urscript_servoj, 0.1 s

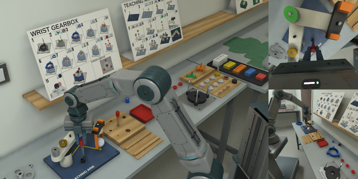R joints 35 26 -8 95 4 59 60, 450 -342 134, 0 0 -100, -97 25 0, 16. Torso joints 430. Base. Camera 473 632 989, -21 -82 -54, -97 25 0
servoj([0.6084, 0.4581, -0.1482, 1.6585, 0.0784, 1.0353, 1.0446])
rq_move(217)
set_torso([0.430])
set_base([0.000, 0.000, 0.0000])

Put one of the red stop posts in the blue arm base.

servoj([0.6092, 0.4679, -0.1441, 1.6551, 0.0856, 1.0346, 1.0420])
rq_move(255)
set_base([0.000, 0.000, 0.0001])
